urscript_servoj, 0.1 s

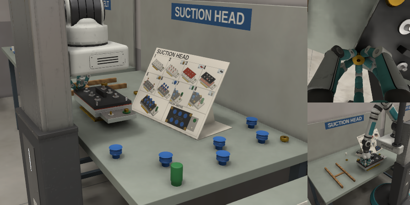R joints -76 32 130 -2 18 -161, 157 374 102, 1 0 -100, -53 -85 -1, 23, tips 0 -21 146, 19 -6 146, 11 15 146, -11 16 147, -19 -6 146. Torso joints 783. Base. Camera -387 -1109 526, 51 80 -31, 84 -54 0
servoj([-1.3219, 0.5651, 2.2641, -0.0336, 0.3073, -2.8057])
rq_move(218)
set_thumb([0.000, -0.021, 0.146])
set_index([0.019, -0.006, 0.146])
set_middle([0.011, 0.015, 0.146])
set_ring([-0.011, 0.016, 0.147])
set_little([-0.019, -0.006, 0.146])
set_torso([0.783])
set_base([0.000, 0.000, 0.0000])

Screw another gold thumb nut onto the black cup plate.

servoj([-1.3206, 0.5670, 2.2629, -0.0345, 0.3055, -2.8059])
rq_move(241)
set_thumb([0.000, -0.008, 0.140])
set_index([0.003, -0.003, 0.137])
set_middle([0.000, 0.001, 0.137])
set_ring([-0.001, -0.001, 0.136])
set_little([-0.003, 0.000, 0.136])
set_base([0.000, 0.000, -0.0002])
